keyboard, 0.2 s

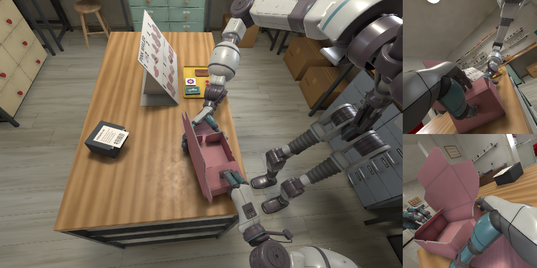R 69 728 448, 30 41 -86, -92 -11 -37, 119, tips 33 -26 148, 33 163 134, 6 156 148. L 140 672 246, -29 68 67, 27 73 -62, 51, tips 21 -23 153, 30 -94 155, 6 -93 154. Base. Camera 1574, 5 83 56, 100 -6 0

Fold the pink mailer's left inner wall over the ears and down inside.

L> a2 f3 w2 k4 e1 l2
